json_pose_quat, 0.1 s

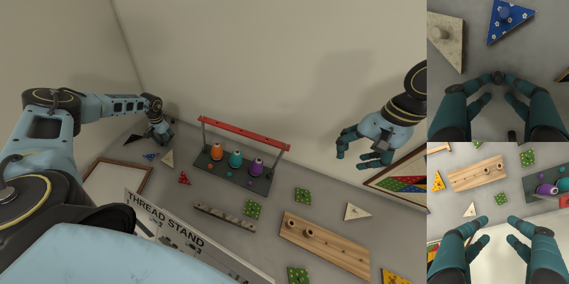R 513 -166 275, 0 0 -100, 25 97 0, 30, tips 19 -23 131, 19 23 131, -19 23 131, -19 -22 131. L 467 495 17, 0 0 -100, -10 100 0, 21, tips 19 19 131, 19 -19 131, -19 -19 131, -19 20 131. Base. Head 28 50. Camera 122 38 631, 56 30 -77, 47 -88 0
{"right": {"position": [0.513, -0.166, 0.275], "rotation": [0.000, -0.125, -0.992, 0.001], "gripper": 0.030, "thumb": [0.019, -0.023, 0.131], "index": [0.019, 0.023, 0.131], "middle": [-0.019, 0.023, 0.131], "ring": [-0.019, -0.022, 0.131]}, "left": {"position": [0.467, 0.495, 0.017], "rotation": [0.001, 0.049, -0.999, 0.002], "gripper": 0.021, "thumb": [0.019, 0.019, 0.131], "index": [0.019, -0.019, 0.131], "middle": [-0.019, -0.019, 0.131], "ring": [-0.019, 0.020, 0.131]}, "base": [0.000, 0.000, 0.000], "head": [0.492, 0.876]}

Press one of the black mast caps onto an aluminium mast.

{"right": {"ring": [-0.019, -0.021, 0.130]}, "left": {"gripper": 0.002, "thumb": [0.019, 0.014, 0.131], "index": [0.019, -0.014, 0.131], "middle": [-0.019, -0.014, 0.131], "ring": [-0.019, 0.016, 0.131]}, "head": [0.489, 0.876]}
